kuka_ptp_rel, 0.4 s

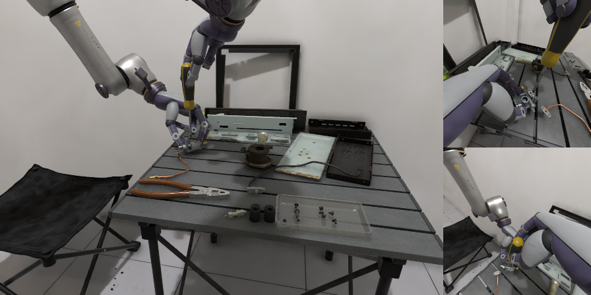R joints 0 70 90 -107 -28 64, 574 24 192, -25 31 -92, 61 79 10, 19, tips 12 32 136, 24 68 138, 5 68 137, -11 28 71. L joints 17 95 62 -112 -35 83, 601 62 23, -30 -55 -78, -88 48 0, 31, tips 17 -29 136, 24 -73 137, 6 -79 137, -11 -28 70. Camera 145 -487 320, 66 63 -40, 69 -72 -1

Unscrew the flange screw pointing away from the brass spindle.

R: PTP_REL {A1 -6.32, A2 -2.97, A3 10.56, A4 49.79, A5 2.30, A6 -30.19}
R: GRIP(4.4)
L: GRIP(15.3)
L: SET_thumb({thumb_x 1.0, thumb_y -7.4, thumb_z -2.3})
L: SET_index({index_x 0.0, index_y 3.9, index_z -0.7})
L: SET_middle({middle_x 0.0, middle_y 3.4, middle_z -1.9})
